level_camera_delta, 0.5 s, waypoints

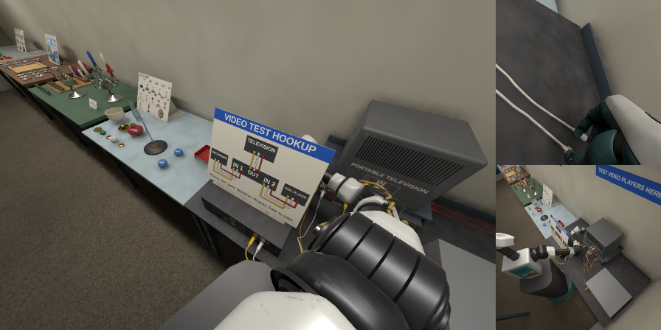R 258 625 617, 24 97 0, -15 4 99, 8, tips 15 31 124, 16 64 126, 7 43 74, -10 40 66, -22 39 59. Base. Head -38 45. Camera 669, 1 73 69, 100 -1 0

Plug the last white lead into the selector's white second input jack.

R500502501501500500501t500500500i500499499m500500500r500500500l500500500 B500500500
